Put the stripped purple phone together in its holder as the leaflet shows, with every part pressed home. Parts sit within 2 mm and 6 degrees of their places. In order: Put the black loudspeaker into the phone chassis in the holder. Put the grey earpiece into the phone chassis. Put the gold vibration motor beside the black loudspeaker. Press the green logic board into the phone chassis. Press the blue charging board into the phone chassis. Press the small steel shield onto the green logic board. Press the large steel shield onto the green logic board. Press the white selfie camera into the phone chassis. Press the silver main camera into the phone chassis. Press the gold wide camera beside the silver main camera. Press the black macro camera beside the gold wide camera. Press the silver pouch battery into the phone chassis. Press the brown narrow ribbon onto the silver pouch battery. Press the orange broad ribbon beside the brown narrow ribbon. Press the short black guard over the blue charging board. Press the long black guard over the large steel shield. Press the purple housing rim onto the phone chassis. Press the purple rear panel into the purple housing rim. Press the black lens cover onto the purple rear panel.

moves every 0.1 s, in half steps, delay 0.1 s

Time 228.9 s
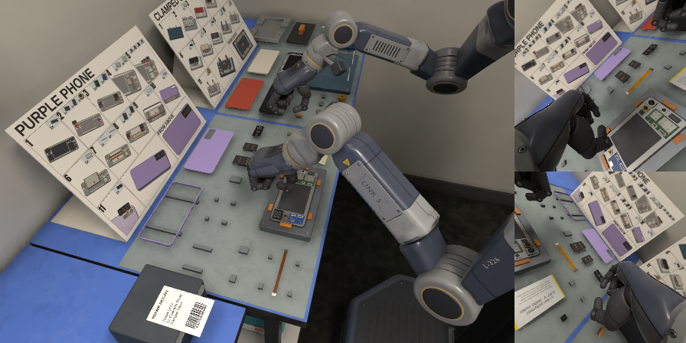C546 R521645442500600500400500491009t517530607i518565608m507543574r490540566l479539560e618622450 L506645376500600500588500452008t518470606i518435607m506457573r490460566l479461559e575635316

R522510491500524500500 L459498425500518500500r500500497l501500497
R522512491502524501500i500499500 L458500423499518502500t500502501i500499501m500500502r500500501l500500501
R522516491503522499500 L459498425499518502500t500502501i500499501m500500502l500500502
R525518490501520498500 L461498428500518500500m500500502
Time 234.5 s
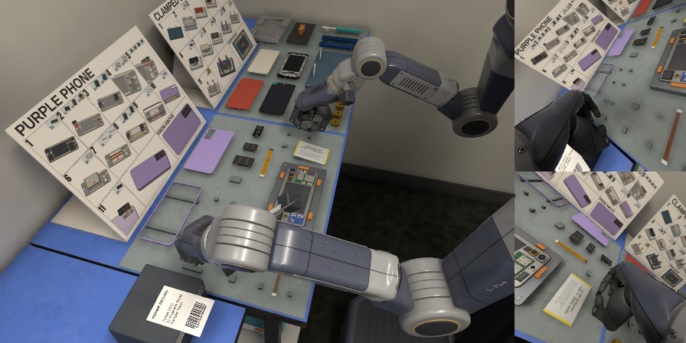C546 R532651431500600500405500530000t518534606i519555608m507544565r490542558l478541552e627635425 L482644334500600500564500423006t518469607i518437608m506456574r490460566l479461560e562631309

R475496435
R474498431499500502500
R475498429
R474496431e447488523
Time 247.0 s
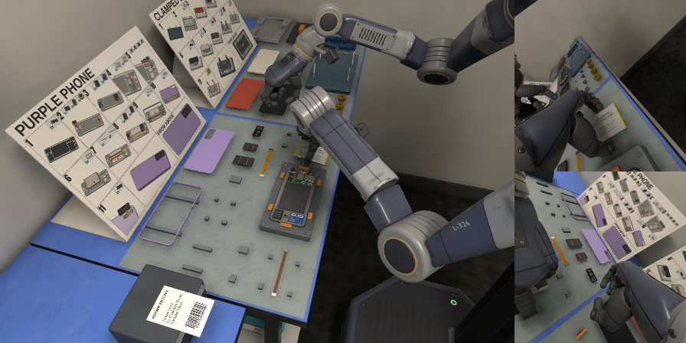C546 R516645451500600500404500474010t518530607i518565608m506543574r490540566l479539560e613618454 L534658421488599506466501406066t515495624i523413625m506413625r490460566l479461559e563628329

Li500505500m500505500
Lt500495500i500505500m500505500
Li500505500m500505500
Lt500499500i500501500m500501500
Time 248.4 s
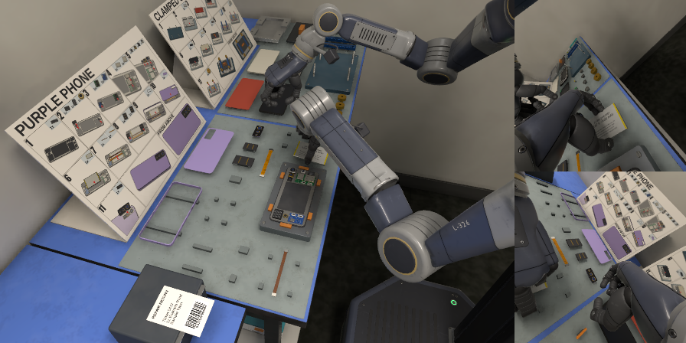C546 R516645451500600500404500474010t518530607i518565608m506543574r490540566l479539560e613618454 L534658421488599506466501406053t515488624i523421625m506420625r490460560l479460554e563628329

L501486498r500499498l500499498
L501482498
L501484496t500490499i500507500m500507499r500499499
L501482498t500493499i500506499m500507499l500499499
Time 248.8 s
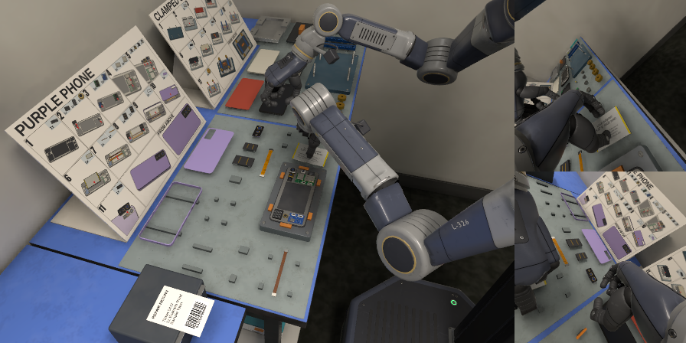C546 R516645451500600500404500474010t518530607i518565608m506543574r490540566l479539560e613618454 L534656421488599506466501406031t516474623i523428625m506427624r490459557l479459552e563627329

L501500498t499504502i501500501m500501501r500501509l500502508
Lt499502502i501502501m500502502
Lm500502502
Lt500497500i500505500m500504500
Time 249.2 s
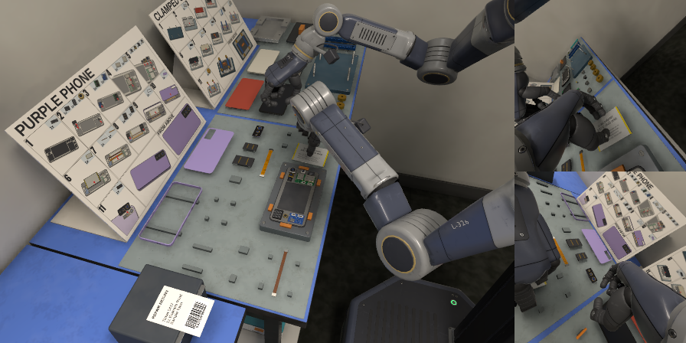C546 R516645451500600500404500474010t518530607i518565608m506543574r490540566l479539560e613618454 L534655420488599506466501406027t515473624i523431625m506431625r490460564l479461557e563627330

Lt500495500i500506500m500506500
Lt500495500i500506500m500506500
Li500506500m500505500
Lt500496500i500506500m500506500
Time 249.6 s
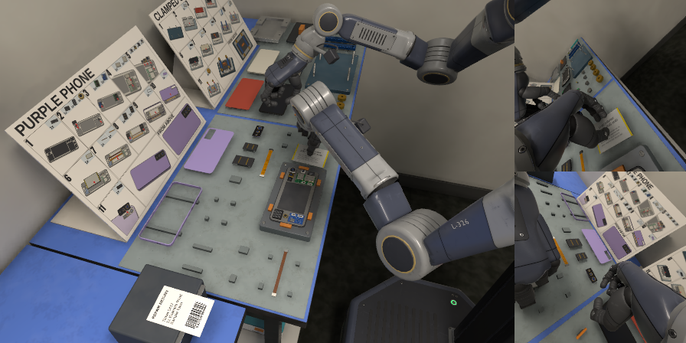C546 R516645451500600500404500474010t518530607i518565608m506543574r490540566l479539560e613618454 L534655421488599506466501406016t515468624i524437626m506437626r490460566l478461560e563627330

Lt500496500i500501500m500506500
Lt500496500m500506500
Lt500495500m500506500
L501498496t500495500m500505500
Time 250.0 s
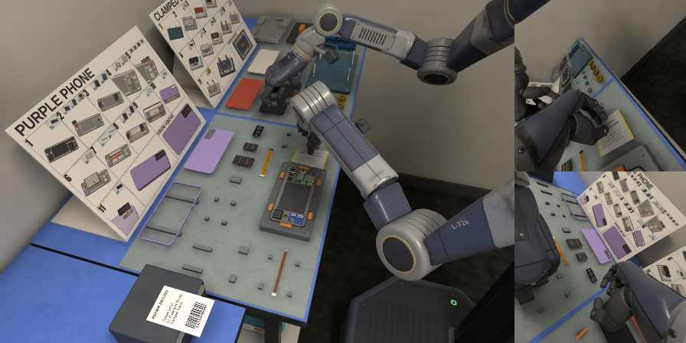C546 R516645451500600500404500474010t518530607i518565608m506543574r490540566l479539560e613618454 L534655421488599506466501406006t515464624i524441626m506444626r490460566l478461560e563627330

L501492496t500495500
L501484496t500498499i500503499m500502499
L500474496498496493500t500493497i499507498m500504497r500500499l500500499
L498470495495492485500t501488495i499509497m499507496r500500497l501500497
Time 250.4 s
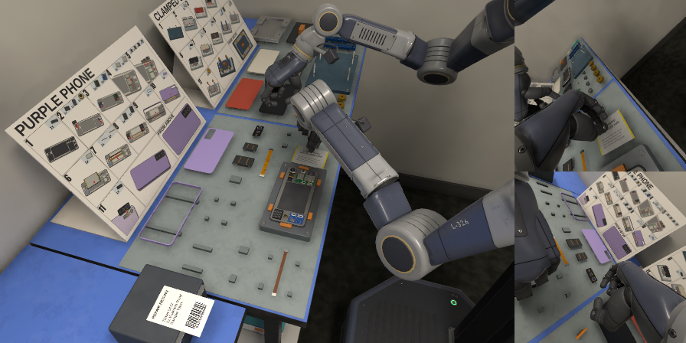C546 R516645451500600500404500474010t518530607i518565608m506543574r490540566l479539560e613618454 L534653420488599506466501406000t515459625i524440626m506449626r490460566l478461560e563627330

L495470490493490485500t501487495i499507498
L494470487492486486500r500500497l501499497
L494476481495484490500i499504499m500506497r500500497l501500498
L495484473500482496500l500500498
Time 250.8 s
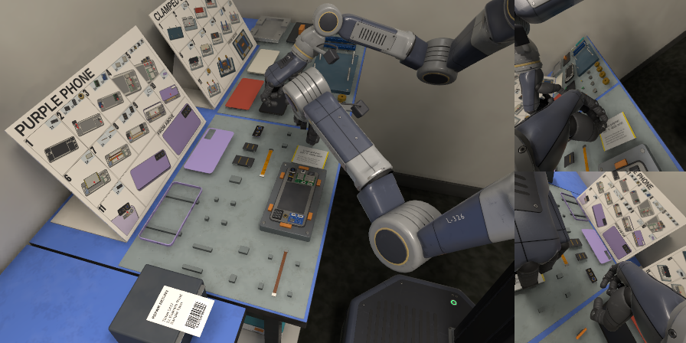C546 R516645451500600500404500474010t518530607i518565608m506543574r490540566l479539560e613618454 L533647418498600501474500403000t516455623i523446624m505451624r490460563l479461557e560625332

L492490463500476500500r500500497l500500498
L487492455499472502500r500500497l500500498
L483492447500470500500l500499498
L483492442500470500500r499499498l500499498
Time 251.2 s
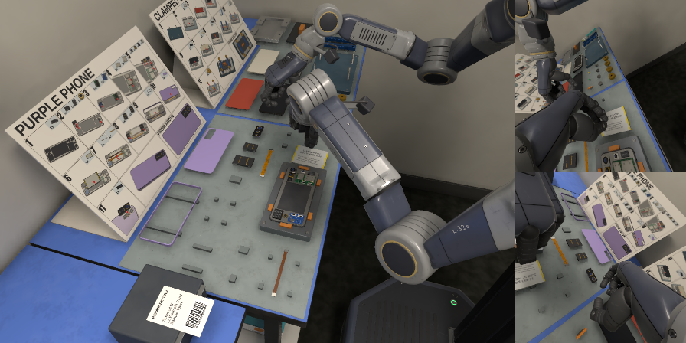C546 R516645451500600500404500474010t518530607i518565608m506543574r490540566l479539560e613618454 L531645411499600500492500400000t516455623i523446624m506451624r491460559l479460554e563628328

L482494438500468500500
L484498434500466500500r500499498l500499499
L482498434500464500500r500499499l500499499
L482498438498464499500r500499499
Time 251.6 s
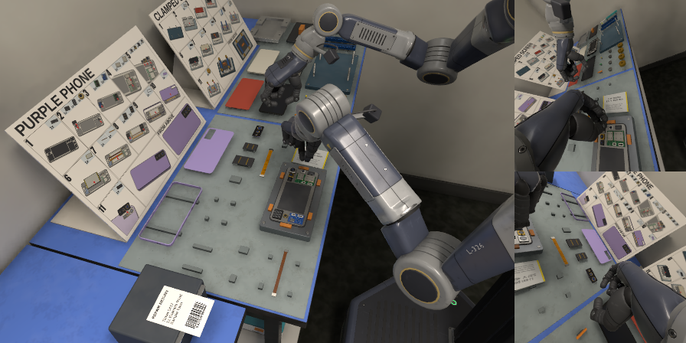C546 R516645451500600500404500474010t518530607i518565608m506543574r490540566l479539560e613618454 L527644398500600501517501401000t516455623i523446624m506451624r490459557l479459552e569633320

L482500438498466499500r500499499
L484500439500466500500r500499499
L484500439500464500500r500499499
L486500439500462500500
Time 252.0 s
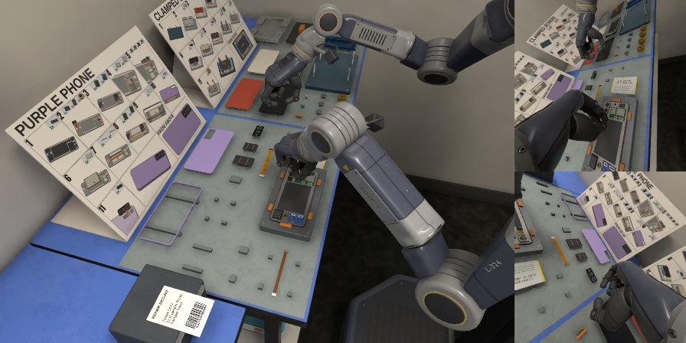C546 R516645451500600500404500474010t518530607i518565608m506543574r490540566l479539560e613618454 L523643384500600500543500410000t516455623i523446624m506451624r490458556l478458551e576635314

L484500439499462502500
L484500441497464501500
L484502441498466499500
L482506438500466500500
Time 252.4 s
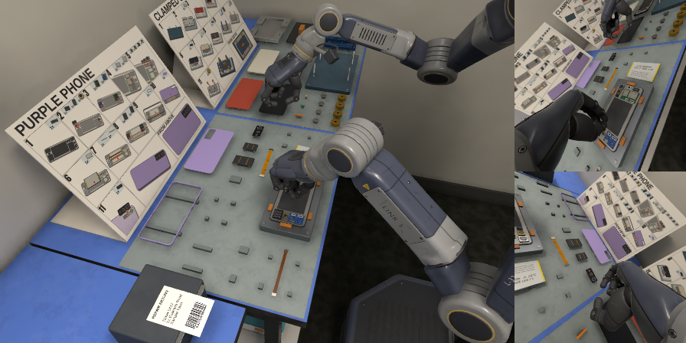C546 R516645451500600500404500474010t518530607i518565608m506543574r490540566l479539560e613618454 L519644371499600500567500426000t516455623i523446624m506451624r490457556l478458551e583637309

L484506441500468500500
L486506446500470500500
L485506448500472500500
L487504448500474500500
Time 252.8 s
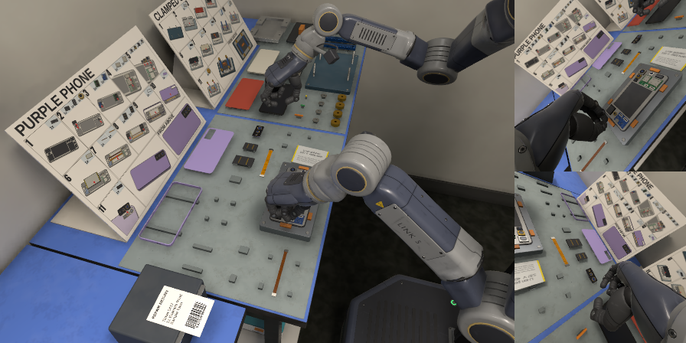C546 R516645451500600500404500474010t518530607i518565608m506543574r490540566l479539560e613618454 L516645358500600500583500445000t516455623i523446624m506451624r490457556l478458551e589637306

L488506451498478499500
L488508453498480499500
L488516457500482500500
L487524459499484502500
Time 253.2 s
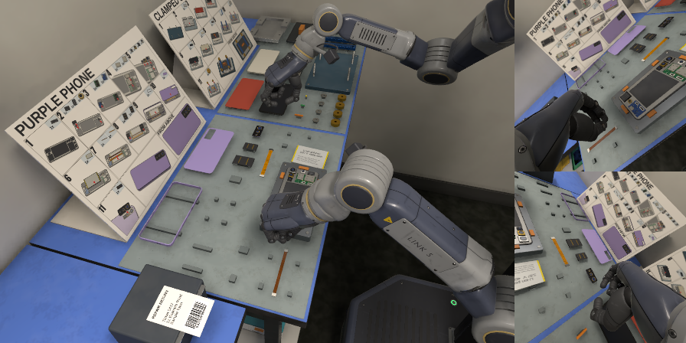C546 R516645451500600500404500474010t518530607i518565608m506543574r490540566l479539560e613618454 L513647347500600500592500460000t516455623i523446624m506451624r490457556l478458551e592637304

L491530460499486502500
L494530464500490500500
L498518478500494500500
L501506492
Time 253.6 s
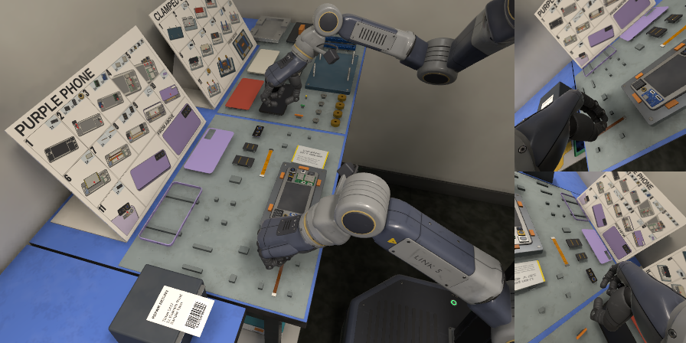C546 R516645451500600500404500474010t518530607i518565608m506543574r490540566l479539560e613618454 L510653339500600500596500470000t516455623i523446624m506451624r490457556l478458551e598637302

hold
hold
hold
Rt500498503i499503505m500500503
Rt500488513i499515515m500500518
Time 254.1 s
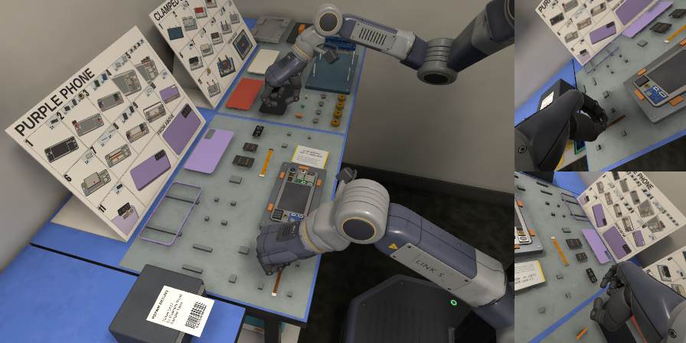C546 R516645451500600500404500474010t518530607i518565608m506543574r490540566l479539560e613618454 L510654338500600500596500471000t516455623i523446624m506451624r490457556l478458551e599637302

Rt500473517i502529517m499526542
Rt499464513i504533510m499550545
Rt499472505i506524502m501559530
Rt498485500i505511499m502537509
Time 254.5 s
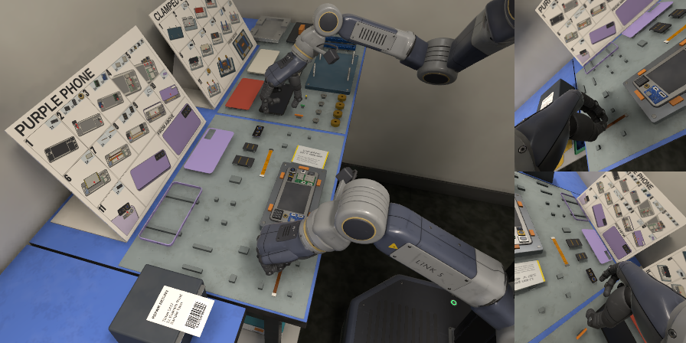C546 R516645451500600500404500474060t518504624i519594626m504565616r490540566l479539560e613618454 L510654338500600500596500471000t516455623i523446624m506451624r490457556l478458551e599637302

Rt498494498i503504499m501519500
hold
Rm500504500 Lm500503498
Rt500499500 Lt500495499i500497501m499504498
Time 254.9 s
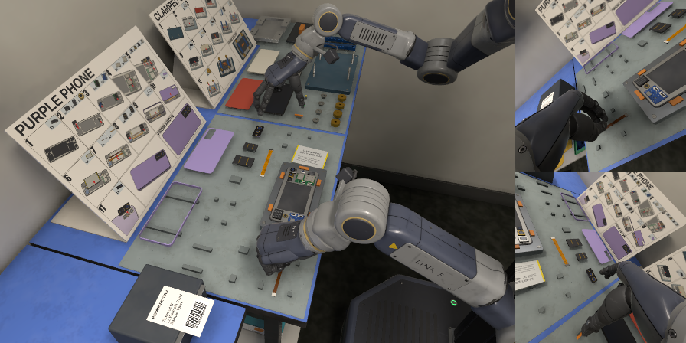C546 R516645451500600500404500474096t515489623i523605625m506605625r490540566l479539560e613618454 L510654338500600500596500471000t516455623i523446624m506451624r490457556l478458551e599637302

Lt499513503i500480504m498511485r500500501
Lt498537504i498467504m498513468r500502503l500501501
Lt497547501i492455498m500506457r500501505l501503503
Lt500538499i493469496m502497468r500502508l501503505
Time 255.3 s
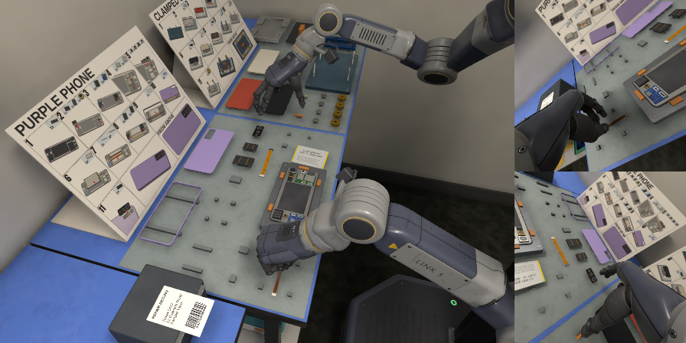C546 R516645451500600500404500474096t515487623i523604625m506606625r490540566l479539560e613618454 L510654338500600500596500471008t516468626i523428629m505461609r490458557l478459551e599637302

Lt501523497i494481495m502494483l500501506
Lt501514497l500500505
Lm500498497r500500502
R503498497 Lt500497500i500503501l500500502
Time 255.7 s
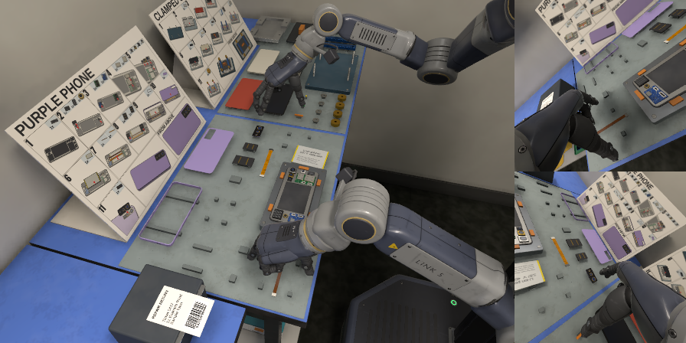C546 R516645451500600500404500474096t515488623i523604625m506606625r490540566l479539560e613618454 L510654338500600500596500471067t515508624i515395624m506457576r490460565l479461558e599637302

R509498486502508501500 Lt500495501i500510502
R517500472504516500500t500501500i500501500m500499500 L500498500t500493501i500511502
R522500457504522500500 Lt500490500i500513499
R524500451506526500500m501500500 Lt500488496i500511493
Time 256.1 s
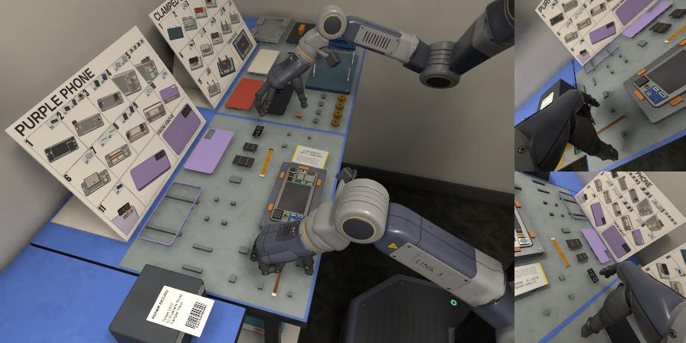C546 R517645448500600501402500480096t515488623i523604625m506606625r490540566l479539560e615620452 L510653338500600500596500471060t516505625i515403626m506456574r490460566l479461560e598637302

R528500448506528500500m500499500 Lt500489492i500511487
R531500445507530498500 Lt500489485i501511484
R532500443509532499500i500499500 Lt500491486i501510489
R532502443508532501500t500501500m500499500 L500498500t501488490i501510495
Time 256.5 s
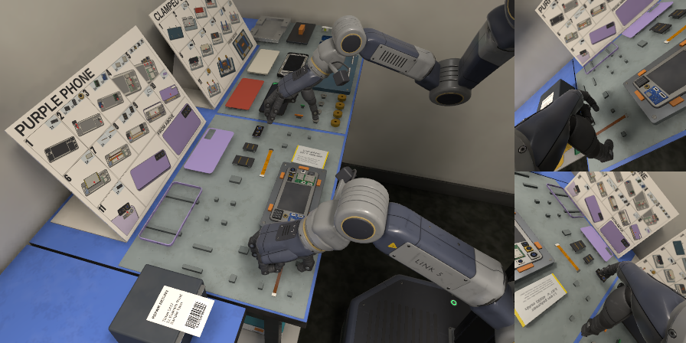C546 R524645436501600507400501504096t515489623i523605625m506605625r490540566l479539560e619629440 L510653338500600500596500471034t516488614i516422611m506456574r490460566l479461560e598637302

R532506442506532500500e507524452 Lt501488495i501509499
R533512440507532498500t500501501m500499500 Li501511500
R528518446507528498500 Lt501491499i501505499
R522522459506522500500i500499501m500499500 Li501505500
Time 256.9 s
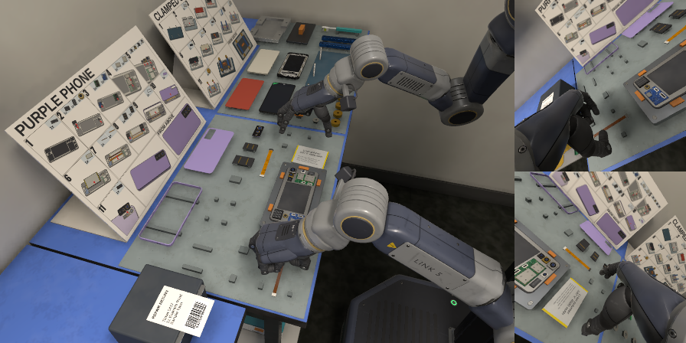C546 R530647425502599511403499526096t515490623i523604625m506604625r490540566l479539560e621633431 L510653338500600500596500471017t517476606i517432608m506456574r490460566l479461560e598637302

R513528477504512500500 Lt500495500
R505532491 L502500501t499504500i500502500
R503522499 Lt500502499i501505498m500500498r500500499l500500499
Lt501498500i500501500m500500501r500500501l501500500
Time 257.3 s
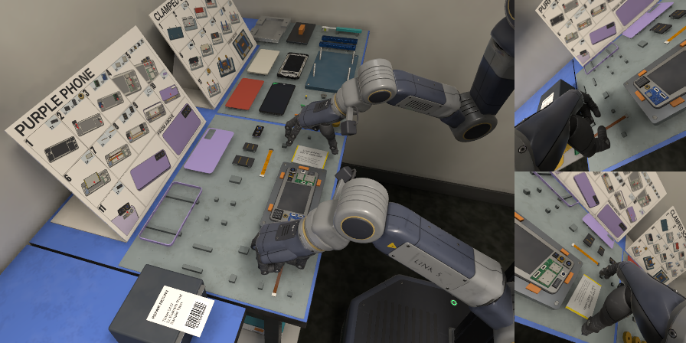C546 R533653419504599513407499536096t515490624i523603625m506604625r490540566l479539560e624636421 L510653338500600500596500471009t517471606i518437608m506456574r490460566l479461560e598637302

R502500501 Lt501497500m500500501
Lm500500501
Lt500498500
R502502501
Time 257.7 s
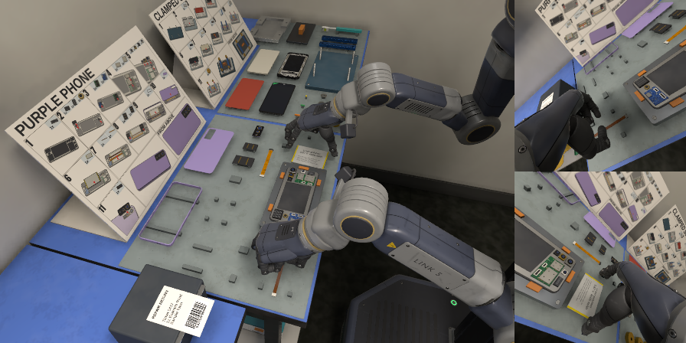C546 R533654419504599513407499536096t515490624i523603625m506604625r490540566l479539560e625636420 L510653339500600500596500471008t518470606i518438608m506457574r490460566l479461560e598637302

R504504501 Lt500499500
R504506501
R502506501
R502508501e507500494
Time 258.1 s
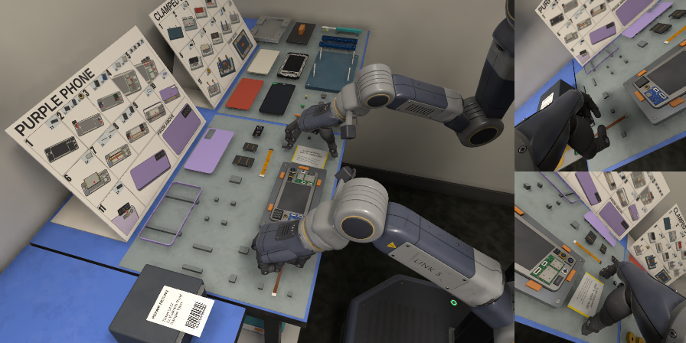C546 R533655419504599513407499536096t515490624i523603625m506604625r490540566l479539560e626636418 L510653339500600500596500471006t518469606i518438608m506456574r490460566l479461560e598637302

R504508501
R504508501
R502510501
R502508501
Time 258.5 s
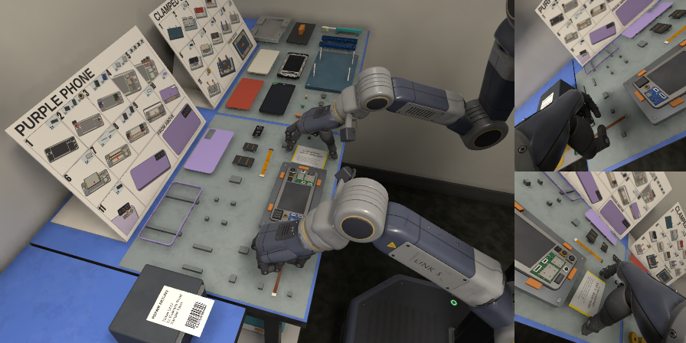C546 R534657420504599513407499536096t515490624i523603625m506604625r490540566l479539560e628636415 L510653339500600500596500471006t518469606i518438608m506456574r490460566l479461560e598637302

R502506501
hold
hold
hold
R502500501501500503500t500504501i500497500
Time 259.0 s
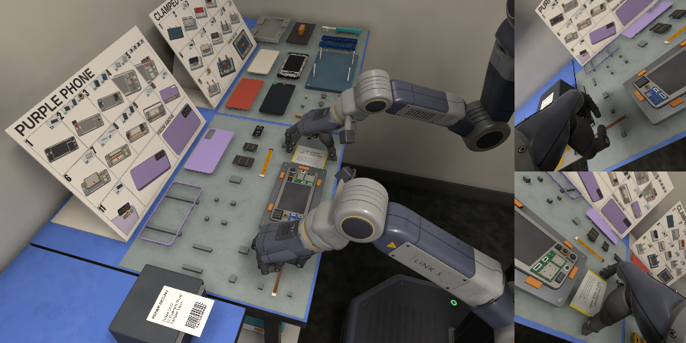C546 R534658420504599513407499536096t515490624i523603625m506604625r490540566l479539560e628637414 L510653339500600500596500471006t518469606i518438608m506456574r490460566l479461560e598637302

Rt500508502i500498501m500497501r500500499l500500499
Rt500505501i500498500m500497500r500500501l500501500
Rt500505500i500496500m500489500r500500501
R500500500i500491500
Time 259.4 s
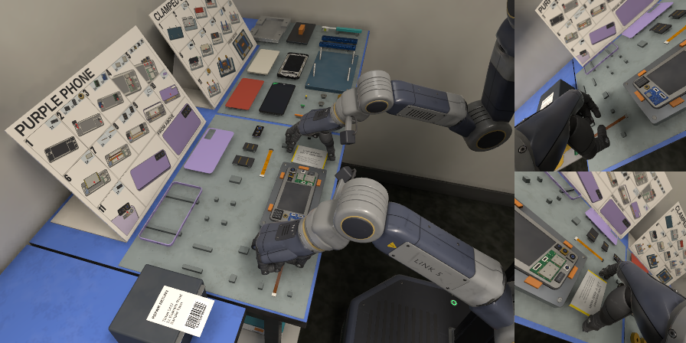C546 R534658420503599514407498536091t515495625i523601626m506601626r490540566l479539559e629637414 L510653339500600500596500471006t518469606i518438608m506456574r490460566l479461560e598637302

Rt500503500i500497500m500495500
Rt500505500i500497500m500498500r500500499l500499500
Rt500504500i501501500m500500499
Rt500508501i500498500m500496500l500500499
Rt501514502i500494501m500493500r500500497l501500497
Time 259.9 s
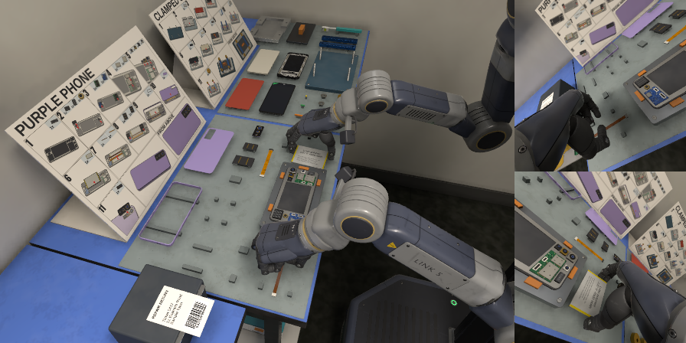C546 R533658420503599514407498536081t515498624i523594626m506593625r490540566l478539560e629637414 L510653339500600500596500471006t518469606i518438608m506456574r490460566l479461560e598637302

Rt501518502i500492501m500491500
Rt501518501r500500497l501501497
R500500500i500493500m500491499r500500497l501501497
R500496500r500500497e497498514
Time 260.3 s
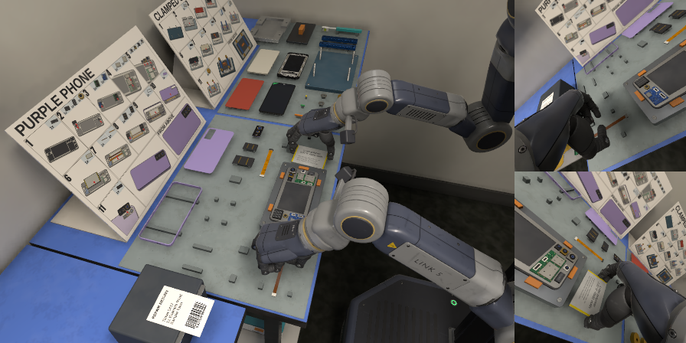C546 R534658420503599514407498536077t515500625i524592626m506592625r490540563l479540556e629637414 L510653339500600500596500471006t518469606i518438608m506456574r490460566l479461560e598637302

R500492500r500500497l500500498e495498524
R502488501r500500497l500500498e494498523
R504486501
R503486499r500501498l500501498e494496515
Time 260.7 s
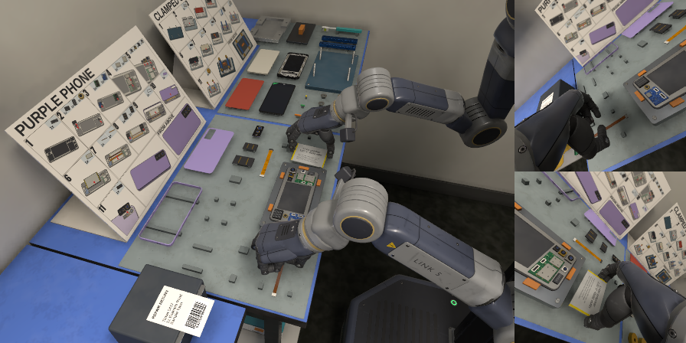C546 R533656420503599514407498536077t515500625i524592626m506592625r490540559l479540553e628636417 L510653339500600500596500471006t518469606i518438608m506456574r490460566l479461560e598637302

R502486501
hold
Rr499501499l500501499
hold
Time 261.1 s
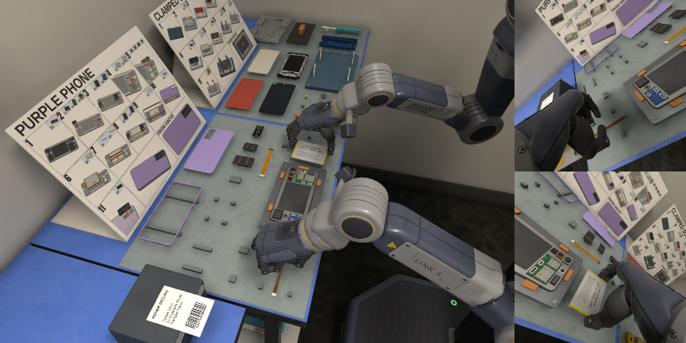C546 R533654420503599514407498536077t515500625i524592626m506592625r490541557l478542551e627636420 L510653339500600500596500471006t518469606i518438608m506456574r490460566l479461560e598637302

hold
Rr500501499
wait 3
R502484501
R502472501500498500500
R503472499500494500500
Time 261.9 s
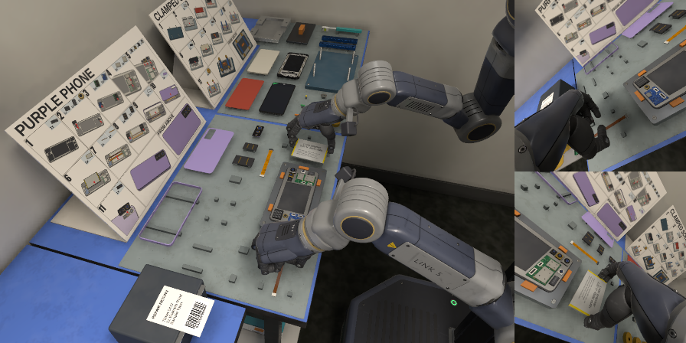C546 R533652421503599514407498535077t515500625i524592626m506592625r490542556l478542551e626636421 L510653339500600500596500471006t518469606i518438608m506456574r490460566l479461560e598637302

R503476497500492500500
R500480494502488501500
R498486489502482501500
R494488481500478500500
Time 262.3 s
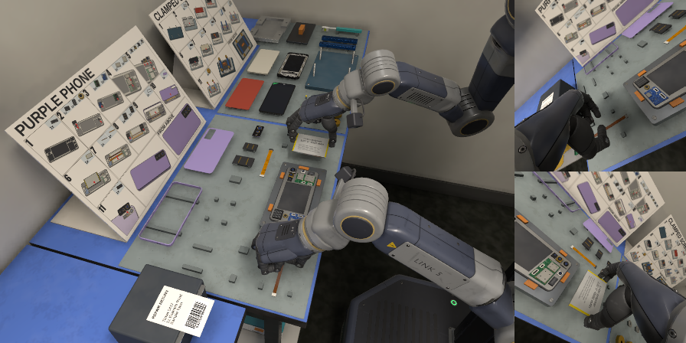C546 R533648420501599515404497528077t515500625i524592626m506592625r490542556l478542551e624635425 L510653339500600500596500471006t518469606i518438608m506456574r490460566l479461560e598637302

R493488474500474500500
R490490471499470502500
R488492468499468502500
R488496468500468500500e484488532
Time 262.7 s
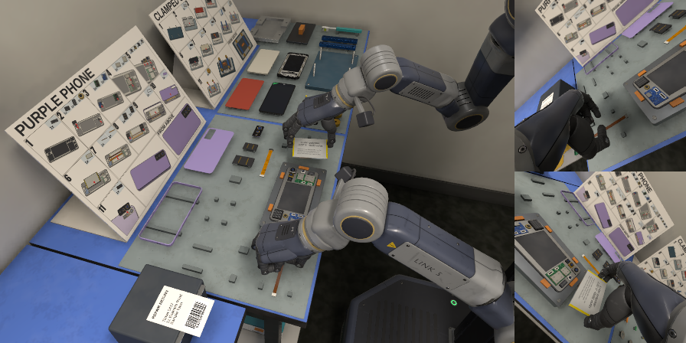C546 R531646414498599515400497507077t515500625i524592626m506592625r490542556l478542551e622633429 L510653339500600500596500471006t518469606i518438608m506456574r490460566l479461560e598637302

R488498470500468500500
R491498473502468501500
R493498474502470501500
R493498474499470502500
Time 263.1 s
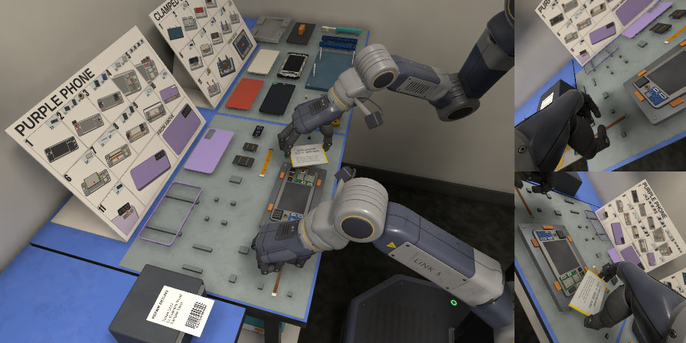C546 R528645407494599515402497482077t515500625i524592626m506592625r490542556l478542551e619631435 L510653339500600500596500471006t518469606i518438608m506456574r490460566l479461560e598637302

R493498474499468502500
R492500476500468500500
R492500476500468500500
R492500476500468500500
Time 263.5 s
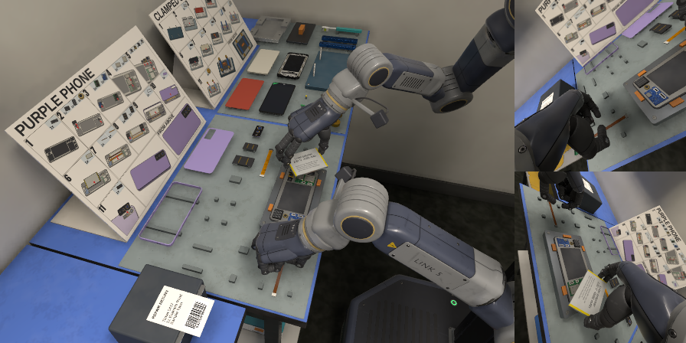C546 R526645402491599514409497459077t515500625i524592626m506592625r490542556l478542551e616628440 L510653339500600500596500471006t518469606i518438608m506456574r490460566l479461560e598637302

R490500475499470502500
R490500475500470500500
R490500475500468500500e473478526
R492500476501470503500
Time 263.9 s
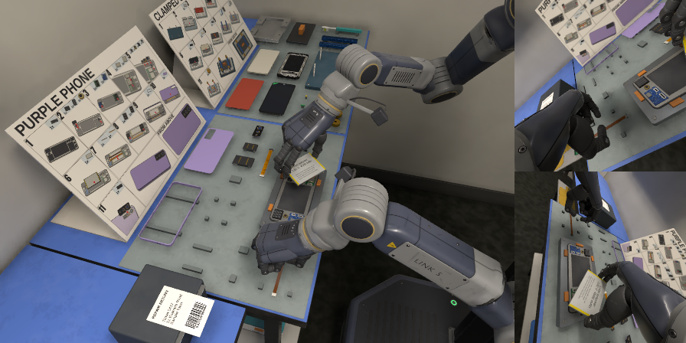C546 R523646396488599511421497438077t515500625i524592626m506592625r490542556l478542551e611625444 L510653339500600500596500471006t518469606i518438608m506456574r490460566l479461560e598637302

R492500476499470502500
R492500476500470500500
R492500476500472500500
R493500478500474500500
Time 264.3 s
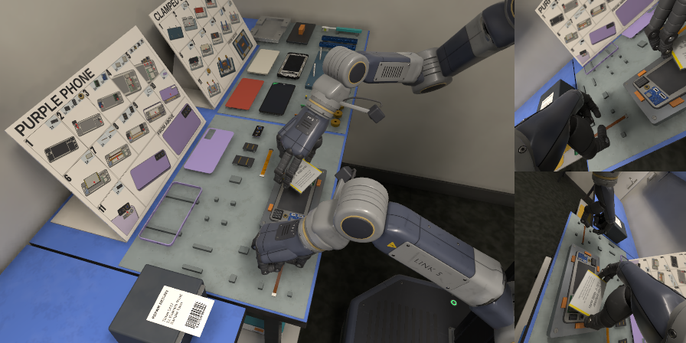C546 R521646391485598509438497422077t515500625i524592626m506592625r490542556l478542551e605621448 L510653339500600500596500471006t518469606i518438608m506456574r490460566l479461560e598637302

R493500478500474500500
R493502478500476500500
R492502480499478502500
R494504481499478502500
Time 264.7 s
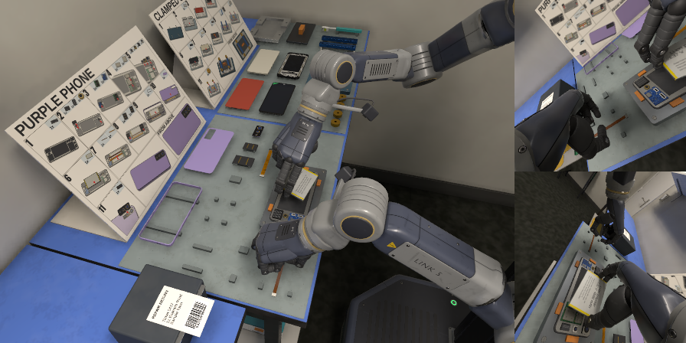C546 R519647386484598506454498411077t515500625i524592626m506592625r490542556l478542551e598617449 L510653339500600500596500471006t518469606i518438608m506456574r490460566l479461560e598637302

R494506481502480501500
R494510483502482501500
R495512485500484500500
R499512491
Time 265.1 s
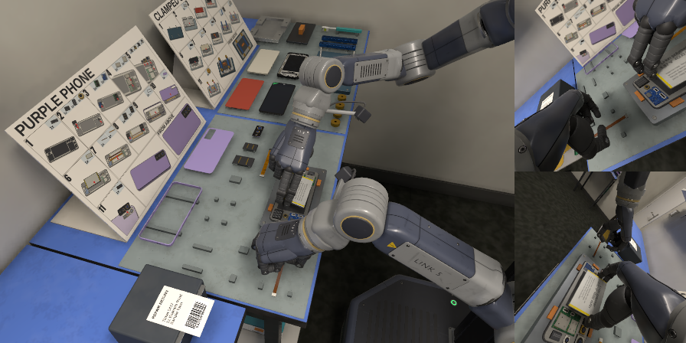C546 R517649382482598504468498405077t515500625i524592626m506592625r490542556l478542551e593615449 L510653339500600500596500471006t518469606i518438608m506456574r490460566l479461560e598637302

R501510496500498500500
hold
hold
Rt500516501i499492501m500491500r500501499
hold
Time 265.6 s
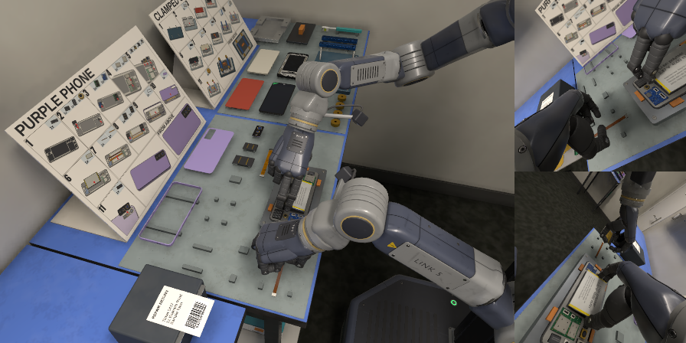C546 R517650381482598503470498405077t515500625i524592626m506592625r490542556l478542551e593615448 L510653339500600500596500471006t518469606i518438608m506456574r490460566l479461560e598637302

hold
R502500501
R502502501
R502504501
